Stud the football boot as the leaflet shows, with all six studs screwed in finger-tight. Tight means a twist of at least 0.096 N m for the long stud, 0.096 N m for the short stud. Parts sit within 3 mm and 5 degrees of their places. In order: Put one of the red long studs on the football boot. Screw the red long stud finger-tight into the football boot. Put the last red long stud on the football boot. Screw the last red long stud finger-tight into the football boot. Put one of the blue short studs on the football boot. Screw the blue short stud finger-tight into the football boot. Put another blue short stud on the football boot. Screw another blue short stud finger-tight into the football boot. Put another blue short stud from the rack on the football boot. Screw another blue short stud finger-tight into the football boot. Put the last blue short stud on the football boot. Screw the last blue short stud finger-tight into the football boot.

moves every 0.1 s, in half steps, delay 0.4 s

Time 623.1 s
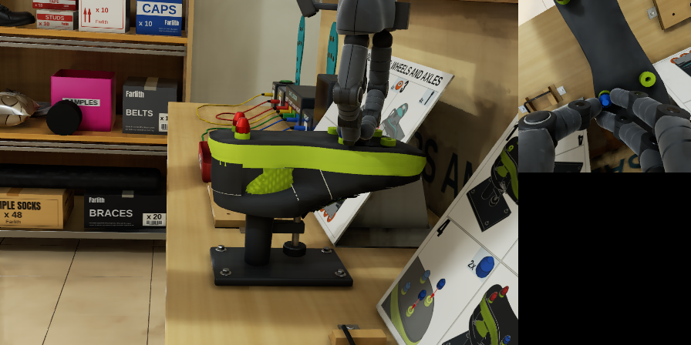C515 R531537453499600500537500593000t500485676i515516678m485500673e452441374

R498496504500504500500
hold
R498496504500504500500
hold
R498496504498504499500
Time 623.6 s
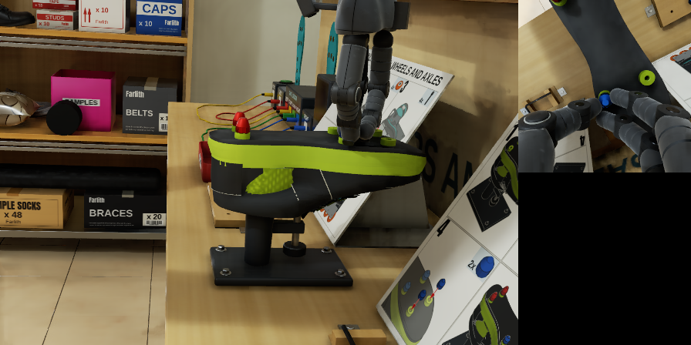C515 R531537453499600500540500592000t500485676i515516678m485500673e452441375

R497498501500500500500
hold
hold
hold
R498496504
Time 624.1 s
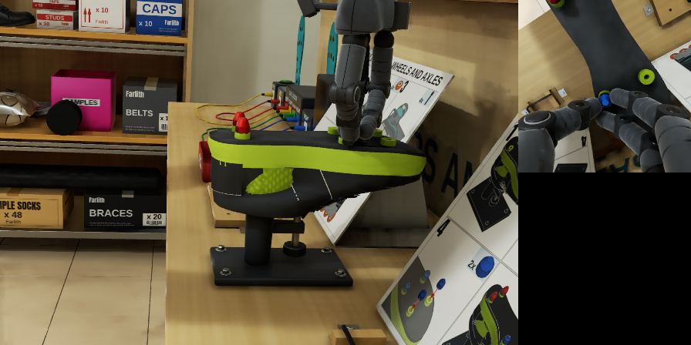C515 R531537453499600500542501591000t500485676i515516678m485500673e452441375

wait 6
R497498501500504500500
hold
R498496504498506499500
R498496504498506499500
R498498504500506500500
R499498502500506500500
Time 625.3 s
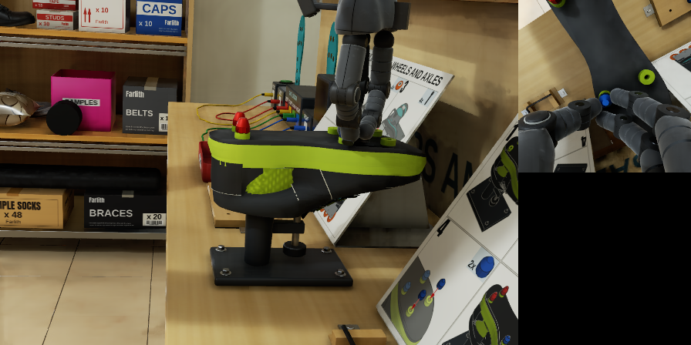C515 R531537453499600500542500591000t500485675i515516678m485500673e452442374

R499496502500506500500
hold
hold
R498498504500504500500
hold
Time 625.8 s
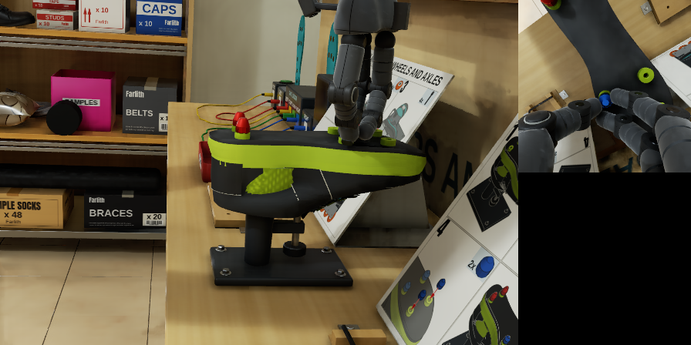C515 R531537453499600500546500589000t500485675i515516678m485500673e452442374

hold
hold
R499498502498504499500
hold
Rt500511495i500486494
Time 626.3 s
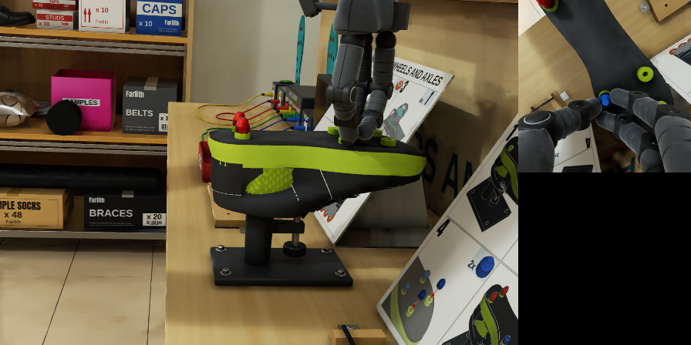C515 R531537453499600500548500587000t500485675i515516678m485500673e453442374

R498498504501502498500
R498498504501504498500
R499498502500504500500
hold
R499498502500502500500
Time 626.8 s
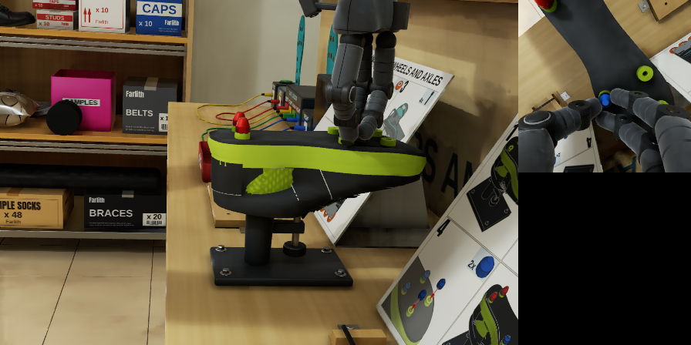C515 R531537453499600500550501587000t500485675i515516678m485500673e453442374

hold
R499498502500504500500
hold
R497498501500504500500
R497496501500506500500
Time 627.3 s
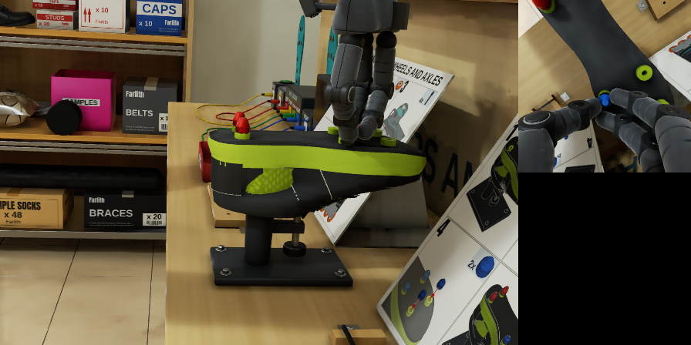C515 R531537453499600500551500586000t500485675i515515677m485500673e453442374

hold
R499496502498504499500
hold
R499498502500504500500
hold
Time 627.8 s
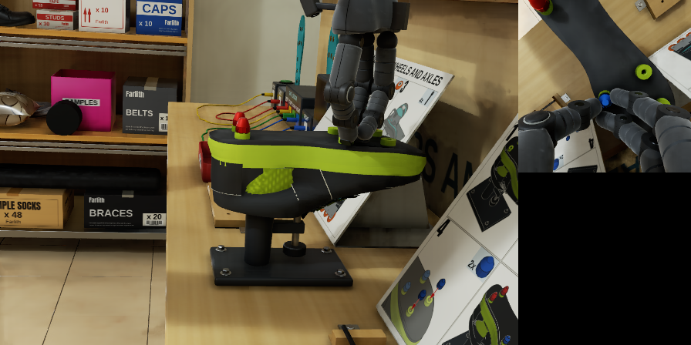C515 R531537453499600500554500584000t500485675i515516677m485500673e453443373

R497496501500504500500
hold
R496498503500506500500
R496496503500508500500
hold
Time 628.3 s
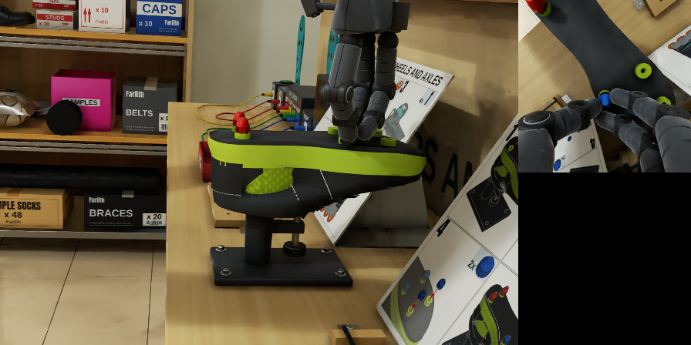C515 R531537453499600500555501583000t500485675i515516677m485500673e453443373

hold
hold
R496496503501502498500
hold
R496496503500502500500
hold
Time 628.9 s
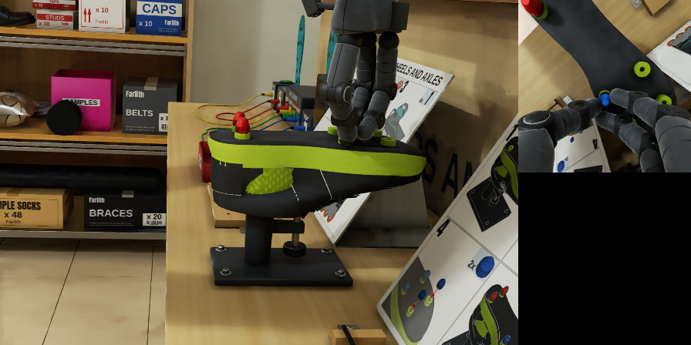C515 R531537453499600500558501581000t500485675i515516678m485500673e454443373

Rt500513495i500484493m500498499
Rt500515494i500482493m500497499
Rm500496499
Ri500482492
hold
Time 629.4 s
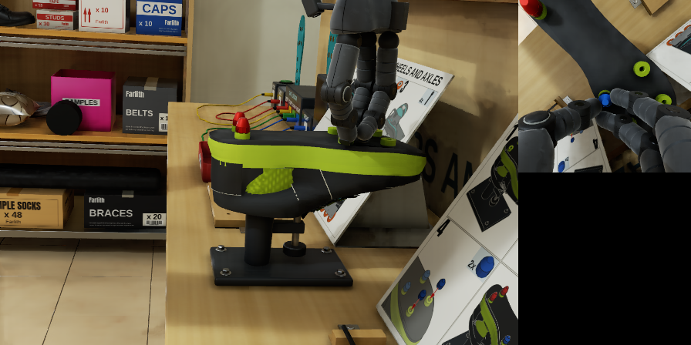C515 R531537453499600500559500581000t500485675i515516678m485499673e453443373

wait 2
R496498503500502500500
R496498503500504500500
R498498504500506500500
R498498504498506499500
R498498504498506499500
R498498504500506500500
R496498503500506500500
R496498503500508500500e501500498
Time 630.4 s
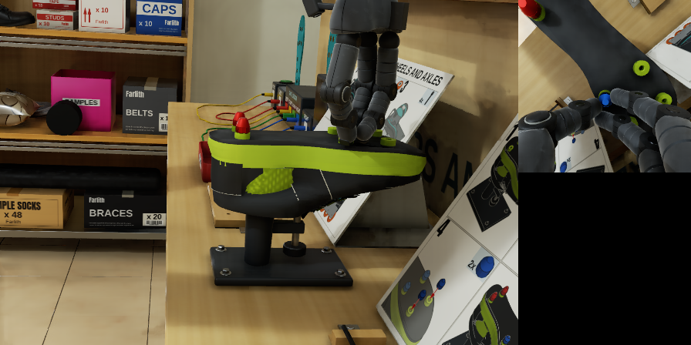C515 R531537453499600500561500579000t500485676i515516677m485498673e454443372

R496498503500508500500
R496498503500506500500
R496498503500506500500
R496496503500506500500
R496496503500506500500
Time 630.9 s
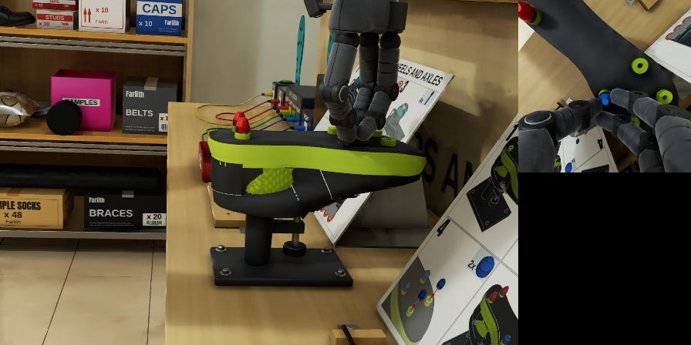C515 R531537453499600500565501576000t500485676i515516677m485498673e454443373

R496498503500506500500
hold
hold
Rt500512495i500485494m500498499
Rt500504498i500494498m500499499
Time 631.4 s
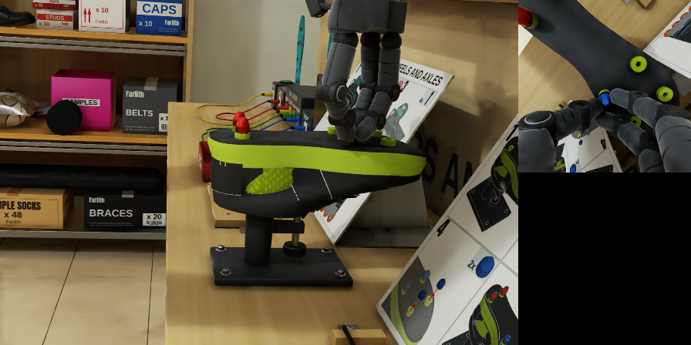C515 R531537453499600500569501573000t500486675i515516677m485498673e454443373

Rt500499500i500501500m500501500
Rt500498500i500502500m500502500
Rt500497500i500503500m500504500
Rt500496500i500504500m500505501
Rt500492500i500507500m500517503
Rt500492501i500504500m500518504
Rt500496500i500501500m500516503
Rm500509502
Rt500501500
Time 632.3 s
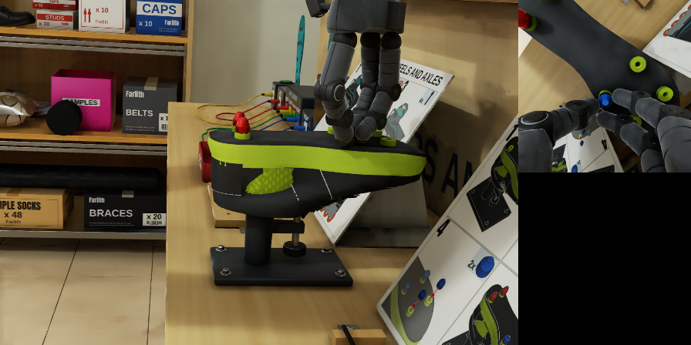C515 R531537453499600500570501572006t500482676i515519678m485502673e454443372

Rm500503501
R498496504
R498492504
R497490501
R497486501
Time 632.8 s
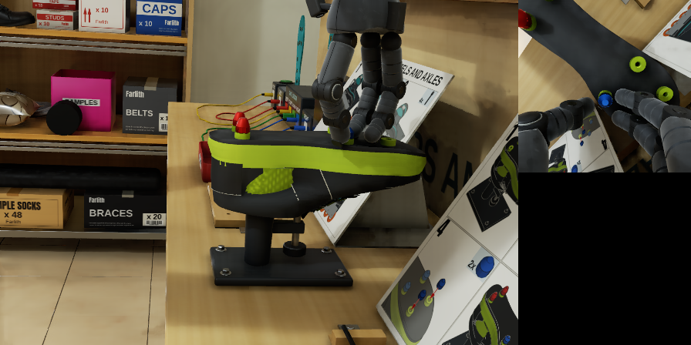C515 R531537453499600500570501572024t500476676i515522678m485521677e454443372

R499480502
R498474504
R497470505
R496470507e483484516
R494470508e478478522
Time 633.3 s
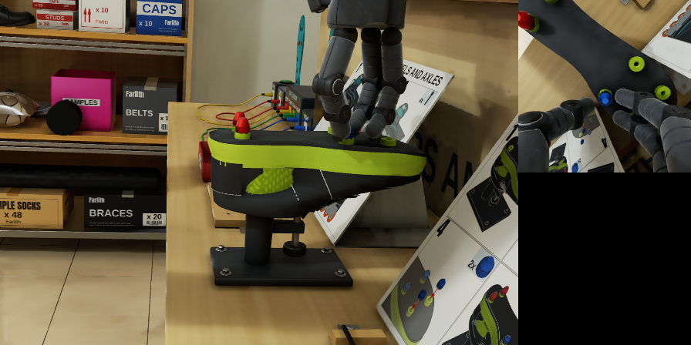C515 R531535453499600500570501572024t500476676i515522678m485522678e454443373

R493472510e478478522
R495476511e481480520
R495482511
R496486509
hold
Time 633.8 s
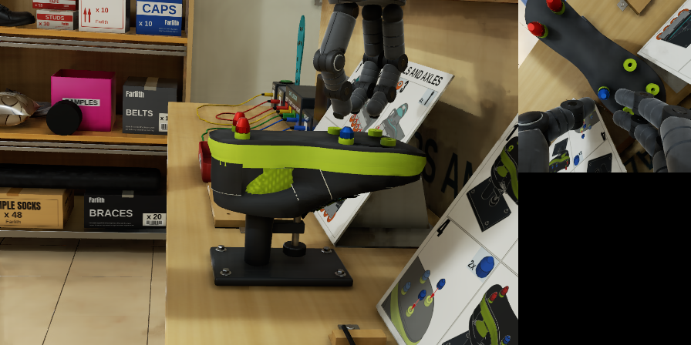C515 R530528454499600500570501572024t500476676i515522678m485522678e450439377

hold
hold
Rt500497501i500503501m500503501
R496496503t500483506i500517505m500518505
Rt500464507i500538506m500541506
Rt500446502i500557501m500552502
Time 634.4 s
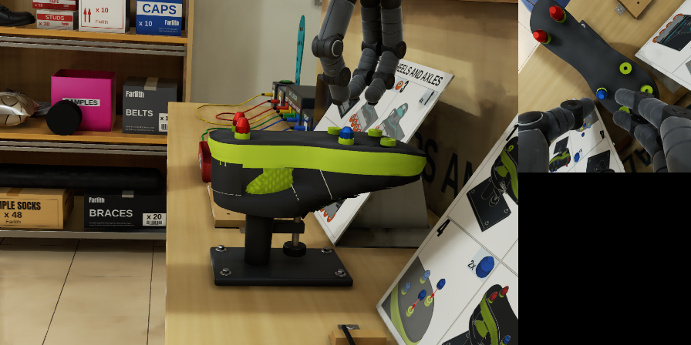C515 R530525456499600500570501572024t500476676i515522678m485522678e446435380

Rt500448495i500547497m500547496
Rt500467494i500532494m500532494
Rt500484495i500515495m500517495
hold
hold
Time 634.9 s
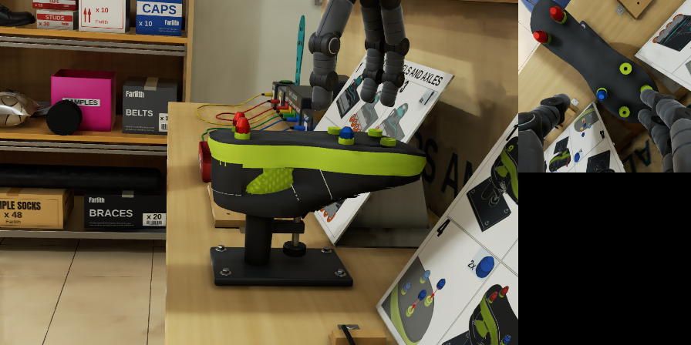C515 R530525456499600500570501572113t500432683i515568684m485567684e446435380

R496498504501492498500t500507500i500493500m500493500
R496498509501482498500t500512500i500487500m500488500
R494496513498470499500i500488500m500489500
R491496518498460499500t500509499i500489499m500490499e491488522
R488494523500446500500t500507499i500489499m500489499
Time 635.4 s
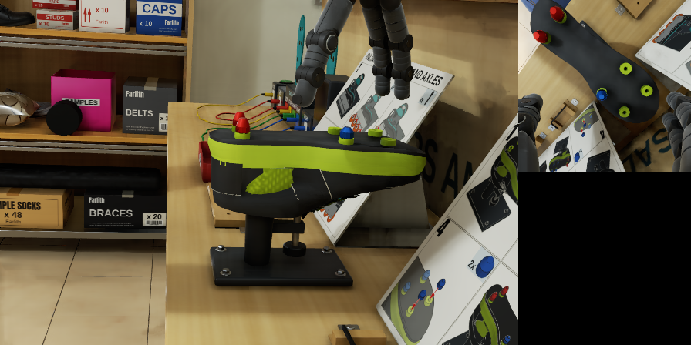C515 R530525456499600500569501572152t500408677i515590678m485590678e446435380

R487492527500436500500t500506500i500488500m500489500
R485494530500432500500t500506500i500487500m500488500
R483496538498432499500t500507500i500487501m500487500e502496519
R480494544498432499500t500508500i500487500m500488500
R479494546500432500500t500509500i500488500m500488500
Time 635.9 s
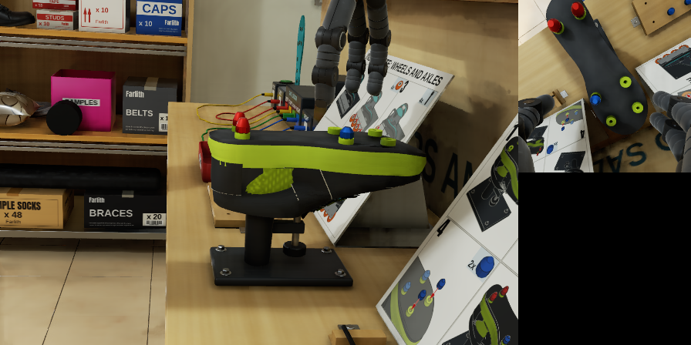C515 R528524460500600499538501592123t500425677i515570678m485571678e444433384

R478494549500432500500t500509500i500488497m500488499e513504515
R479496552500432500500t500509500i500488491m500488495
R480502553500432500500t500510500i500487486m500488489
R479502556498432499500t500510500i500488486m500487484e511500528
R477504560498432499500t500510499i500489490m500489487e522508524
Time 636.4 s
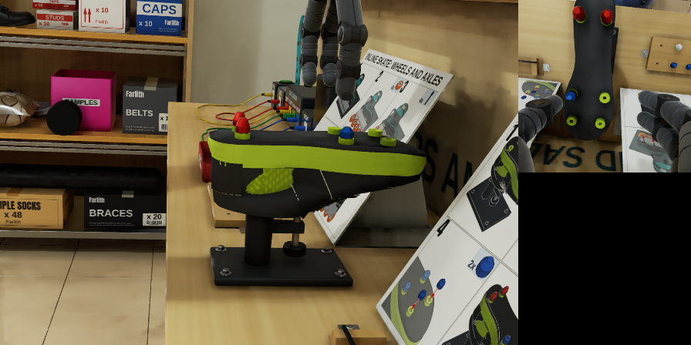C515 R524523470500600498477502597094t500436677i515551678m485553678e442430390

R476510562500432500500t500511492i500490495m500490492
R473514563499432502500t500512487i500491499m500490498e518506527
R470516561499432502500t500512484i500488500m500488500e524510523
R474522561500432500500t500512488i500495500m500489500
R476528557500432500500t500509494i500494500m500495500
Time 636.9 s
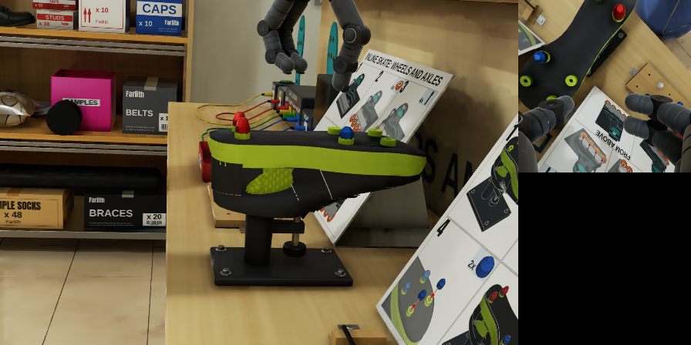C515 R519525484502600498424503564059t500450676i515531661m485533661e445430397

R479532556500432500500t500507498m500496499
R480538555500432500500t500505500i500497500m500498500
R481544551500432500500t500505500e508502533
R481548547500432500500t500507500
R482550540500432500500t500506500
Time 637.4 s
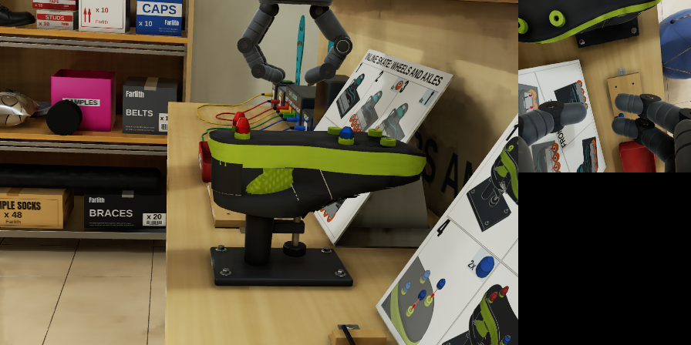C515 R512531499502600498400503507028t500469658i515520660m485520660e448431405

R484554537499432502500t500506500
R487556531499432502500t500501499i500499499m500499499e513508529
R489556526500432500500t500503498i500496498m500496498e526516515
R488556519500432500500t500501499i500499499m500499499e538526505
R492556516500432500500t500504499i500497499m500497499
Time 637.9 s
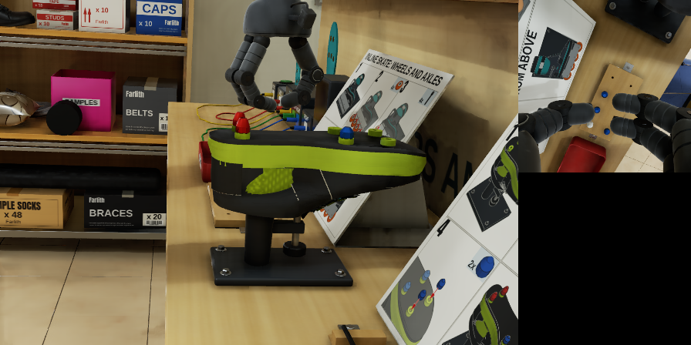C515 R508544512503600498416501446018t500478659i515518660m485518660e449431415

R493554514500432500500t500501501i500502501m500502501
R494550513499432502500
R496548509499432502500
R496546507499432502500
R496542504500432500500e524516510
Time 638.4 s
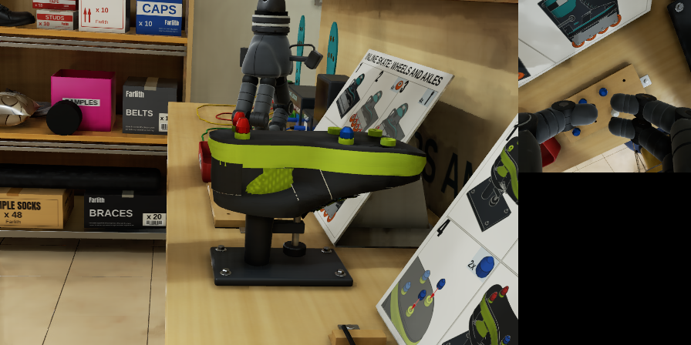C515 R506560517503600498464500407011t500481657i515515659m485515659e455435421

R494538504498432499500
R496534503498432499500
R496528504497434501500
R496522503499442502500e512510508
R497516501499452502500e529522492
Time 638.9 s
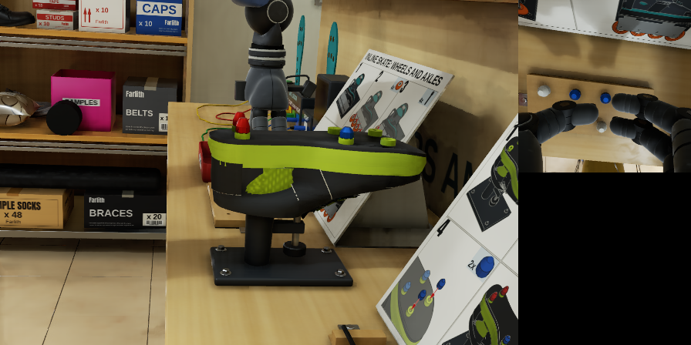C515 R505572519502600499526498403013t500481658i515517660m485517660e458437426

R500510500500464500500
R499506502500476500500
R496502503500488500500
hold
hold
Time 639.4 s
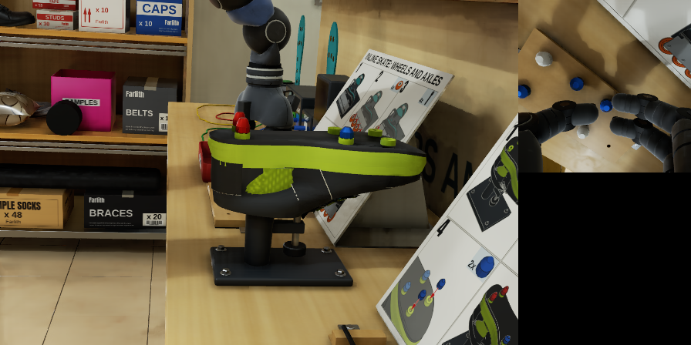C515 R505579520502600499571498430014t500481658i515517660m485517660e460439428

hold
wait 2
R497502501
R496506500
R496508500
R496508500
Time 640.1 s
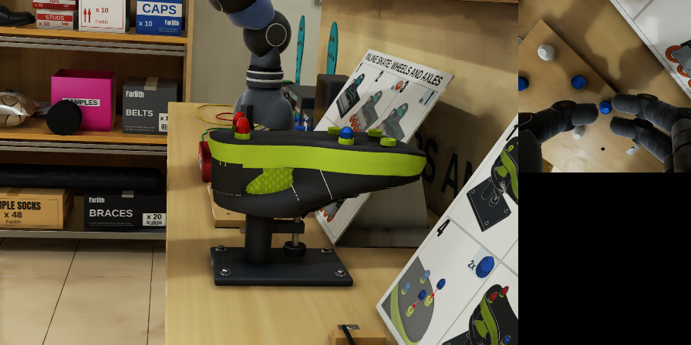C515 R505580520502600499576498435014t500481658i515517660m485517660e461440428

R496510500
R496510500
R496506500
R496502500
R497500501
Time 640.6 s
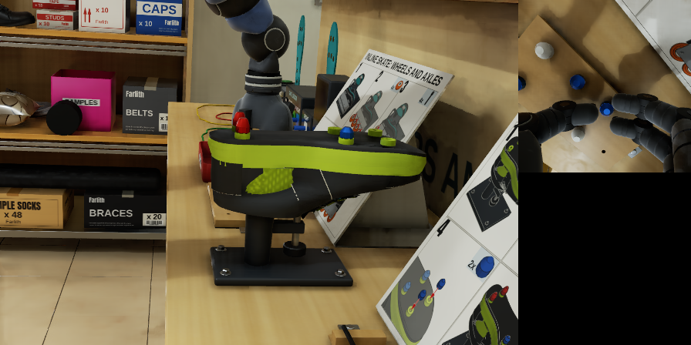C515 R504582519502600499576498435014t500481658i515517660m485517660e462440428

hold
R499500502
R497500501
hold
R497500501
hold
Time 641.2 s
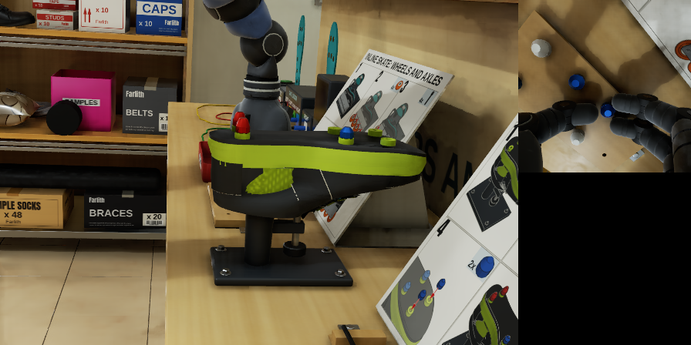C515 R504584519502600499576498435014t500481658i515517660m485517660e463441429

hold
R497500501
hold
R499502502
hold
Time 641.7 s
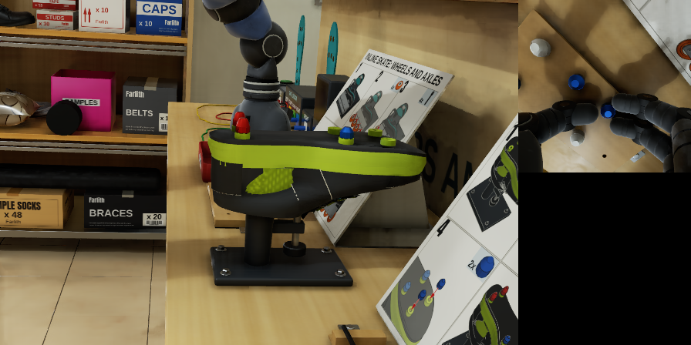C515 R504584519502600499576498435014t500481658i515517660m485517660e463441429

R499498502
Rt500499501
hold
hold
Rt500499501
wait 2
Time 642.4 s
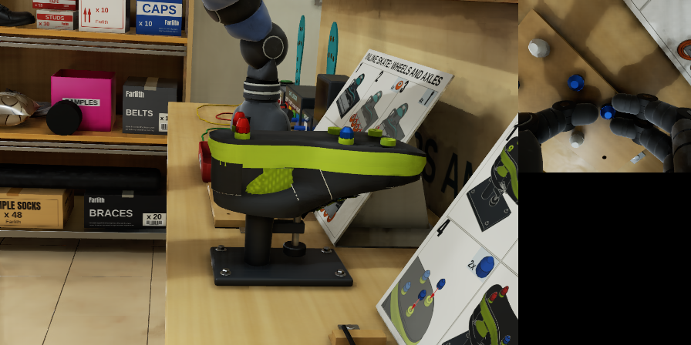C515 R504585519502600499576498435014t500481658i515517660m485517660e464442429

hold
R500500500t500499501
hold
R499502502
R497502501498500499500
hold
R499502502
hold
Rt500500501i500499500
Rt500504500i500495500m500495500
hold
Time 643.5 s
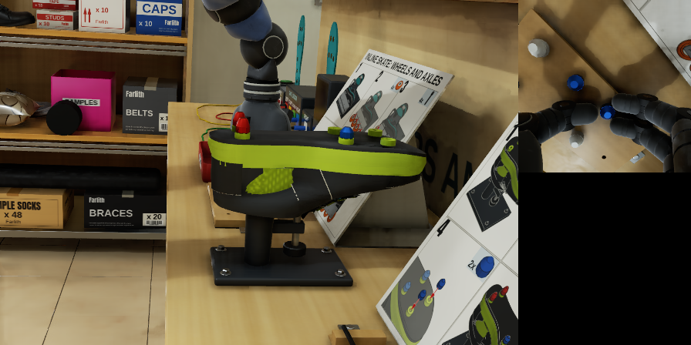C515 R504585519502600499576497435014t500481658i515517660m485517660e463442429

Rt500504500i500495500
Rt500503501i500495500m500495500
Rt500498501i500495500m500501500
Ri500495500m500501500
Rt500500499i500500499m500499499
Rt500503499i500499499m500497499
Rt500505498i500498498m500495498
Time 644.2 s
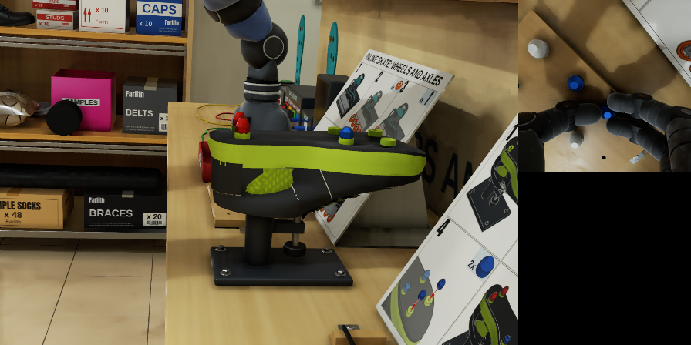C515 R504585519502600498576497435005t500485658i515512660m485513660e463442429

Rt500504499m500496499
hold
hold
Ri500497499
hold
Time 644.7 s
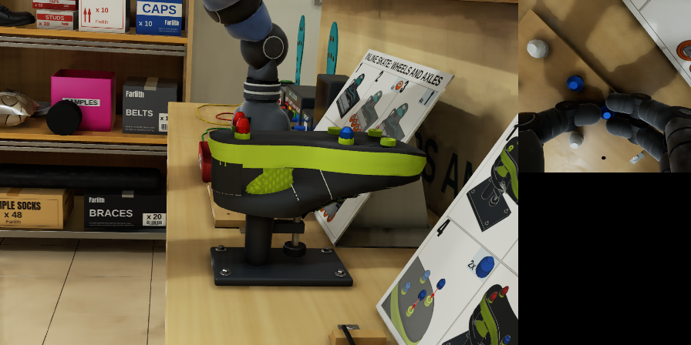C515 R504585519502600498576497435004t500485657i515510660m485513660e463442429

hold
R497500501
hold
R497498501
hold
R497496501
hold
R497494501
hold
R499494502
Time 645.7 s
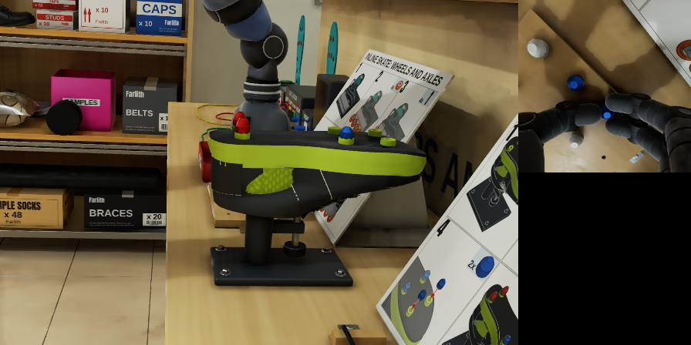C515 R504585519502600498576497435004t500485658i515510660m485512660e463441429

hold
hold
hold
R497496501
hold
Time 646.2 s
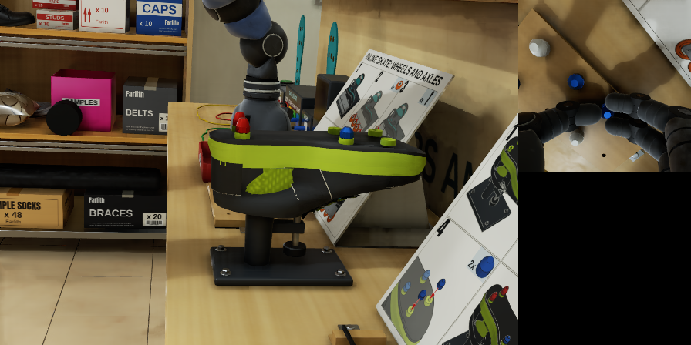C515 R504584519502600498576497435003t500485658i515510660m485512660e463441429

R499494502
hold
hold
R496496503
hold
R499496502
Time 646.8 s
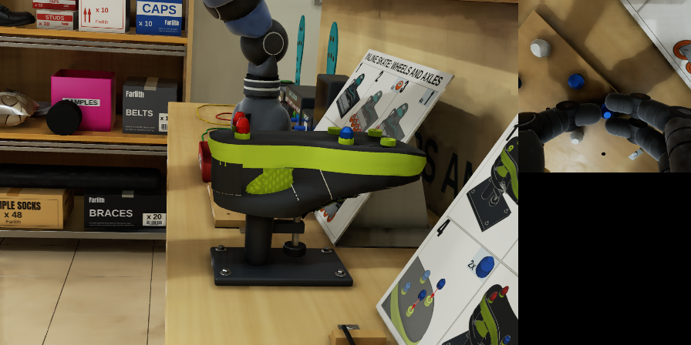C515 R504583519502600498576497435003t500485658i515510660m485512660e463441429

R500496500t500504498m500496498
R498496499
R499498497
R500498496
R501498494
R501498494
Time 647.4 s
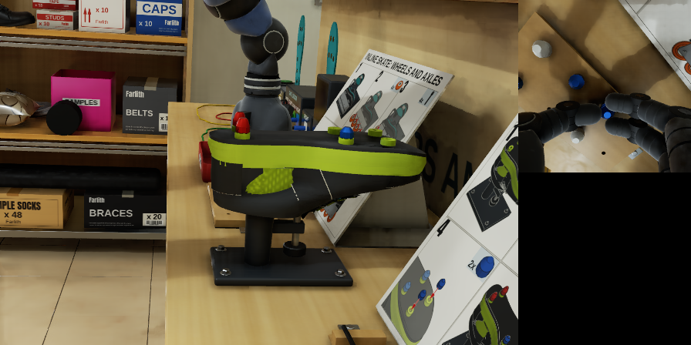C515 R504583519502600498576497435003t500485658i515510660m485512660e462441429

R499498497
hold
hold
Rt500503499m500497499
hold
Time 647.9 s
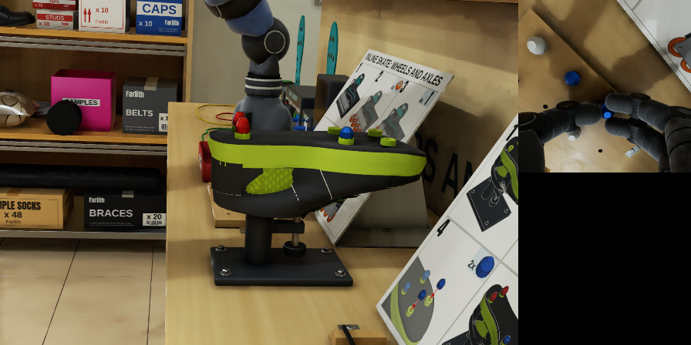C515 R505583518502600498576497435003t500485658i515510660m485511660e462441427

R499500502
Ri500498499
R497500501m500498499
R497500501t500502499
hold
R499500502
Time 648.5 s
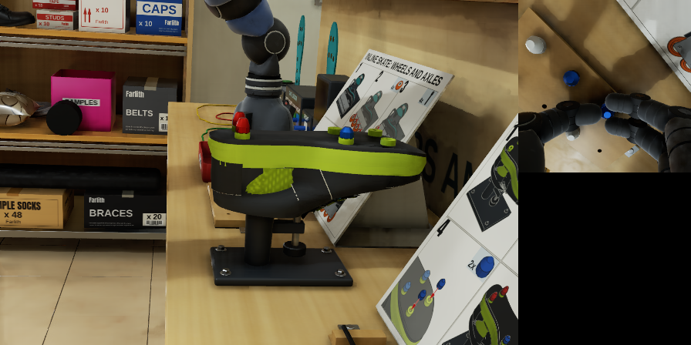C515 R505583518502600498576497435003t500485658i515510660m485511660e462441427

R498502499
hold
R497502501
R499504502
hold
hold
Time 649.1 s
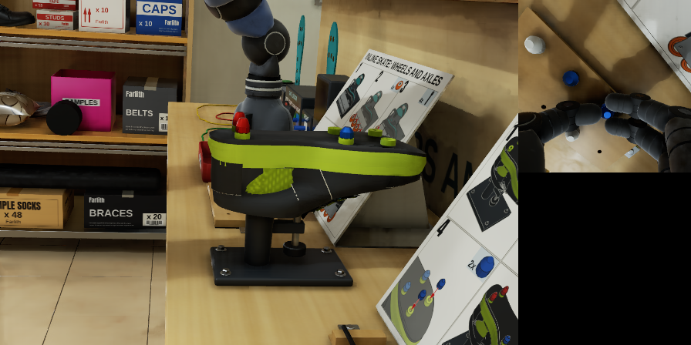C515 R505583517502600498576497435003t500485658i515510659m485511660e463441427

R499498502
hold
hold
hold
R497498501
hold
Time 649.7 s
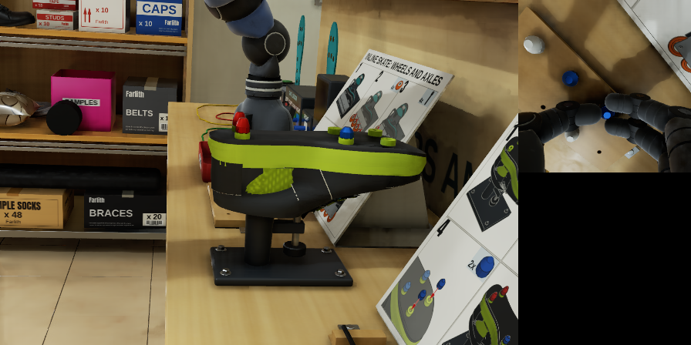C515 R505583517502600498576497435003t500485658i515510659m485511660e463441428

hold
hold
hold
Ri500499500m500499499
Rt500501500i500502501m500501500
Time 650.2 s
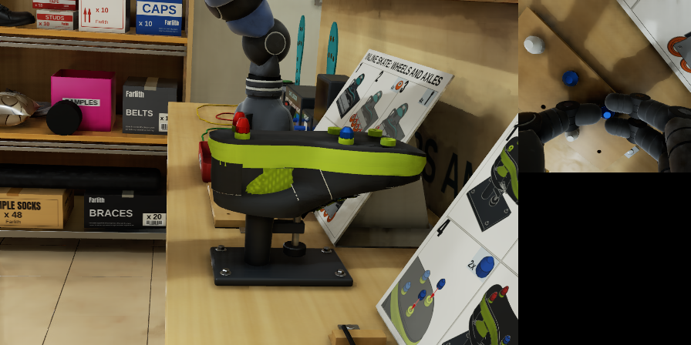C515 R505583517502600498576497435003t500485658i515510659m485511660e463441427

Rt500499500i500505500m500503500
Rt500498500i500505500m500503500
Ri500505501m500503500
Rm500503500
hold
Ri500502500m500501500
Ri500501500m500499500
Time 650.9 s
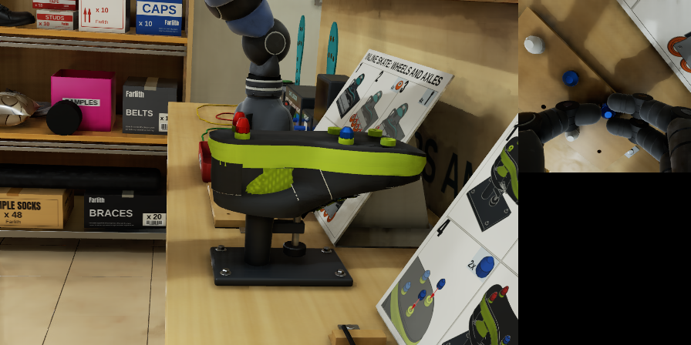C515 R505583517502600498576497435007t500484658i515513659m485514660e463441427

hold
Ri500499500
hold
hold
Ri500499500
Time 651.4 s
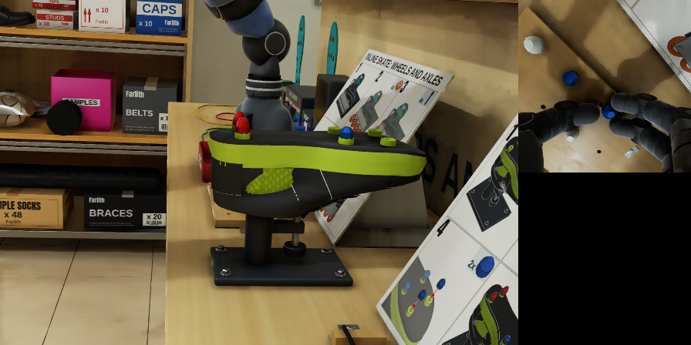C515 R505583517502600498576497435011t500483658i515517660m485516660e463441427

hold
hold
hold
hold
hold
